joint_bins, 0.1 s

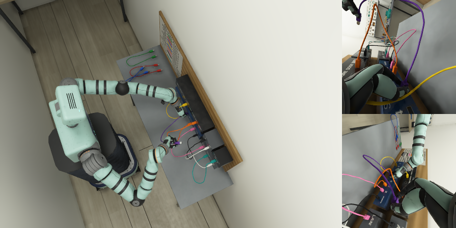R joints 29 57 4 124 89 -91 -16, 495 -300 1112, 66 -27 -71, 38 92 0, 3, tips 13 29 104, 13 51 105, 5 38 53. L joints 83 2 -44 28 94 -55 -62, 652 -114 971, 49 -6 -87, 6 100 -3, 1, tips 20 -30 104, 13 -50 105, 5 -38 53. Torso joints 283. Base. Camera 287 -608 2576, 16 31 -94, 91 -42 2

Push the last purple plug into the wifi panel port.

132 126 126 120 135 130 116 0 128 128 128 128 128 128 128 128 128 126 131 126 135 126 127 133 0 125 139 135 125 117 136 128 128 130 128 128 128 128
